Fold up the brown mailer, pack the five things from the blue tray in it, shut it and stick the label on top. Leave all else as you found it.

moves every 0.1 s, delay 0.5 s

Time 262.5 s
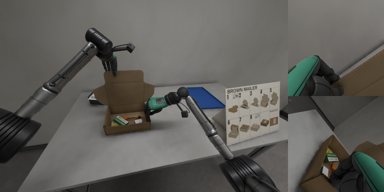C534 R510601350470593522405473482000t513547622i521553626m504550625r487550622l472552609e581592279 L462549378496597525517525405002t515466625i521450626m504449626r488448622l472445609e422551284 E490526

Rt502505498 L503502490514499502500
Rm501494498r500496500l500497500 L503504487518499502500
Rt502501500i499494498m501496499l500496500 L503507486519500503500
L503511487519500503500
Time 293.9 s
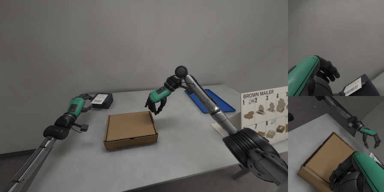C534 R519587342500600500404500474000t515539624i521551626m504550625r488551622l472590609e584575292 L421594367508553584495585447031t515476625i521430625m504430625r487430622l472427609e408599230 E490526

Rt504526487l500499500 Le494496500
Ri499483492l500498501 Le494495500
Rl500497501 Le494495500
Rl501498500 Le494495501
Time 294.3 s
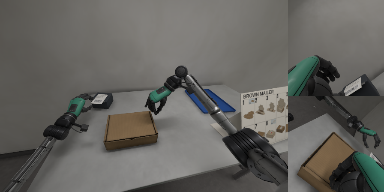C534 R518587342500600500403500474000t515542624i521551625m504549625r488551622l472590609e584575292 L421594367508553584495585447031t515476625i521430625m504430625r487430622l472427609e407599230 E490526

Rl501500500 L500500500e493495501
Rl500501500 Le492494501
Le491493501
Rl501500500 Le489490501
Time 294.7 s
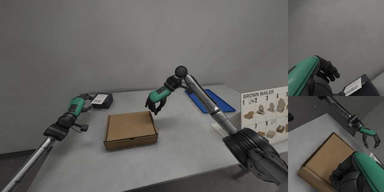C534 R518587342500600500403500474000t514546623i522550626m503549624r488551622l472589609e584575292 L421594367508553584495585447031t515476625i521430625m504430625r487430622l472427609e405597230 E490526

Rl501501500 Le487487502
Le484484503
Le481480505
L501500500e479474507
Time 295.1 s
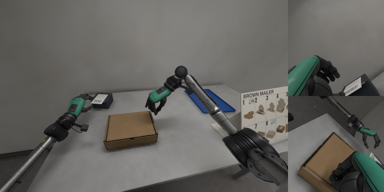C534 R518587342500600500403500474000t514546622i522550626m503549624r488551622l472588610e584575292 L421594367508553584495585447031t515476625i521430625m504430625r487430622l472427609e402595230 E490526

Le479470509
Le483474508
L499500499
hold
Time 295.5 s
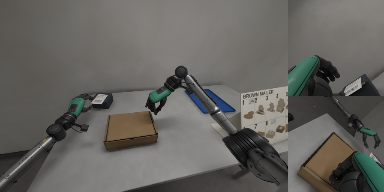C534 R518587342500600500403500474000t514546622i522550626m503549624r488551622l472588610e584575292 L421594367508553584495585447031t515476625i521430625m504430625r487430622l472427609e397589231 E490526

hold
hold
L501509509
L501517518500499500500
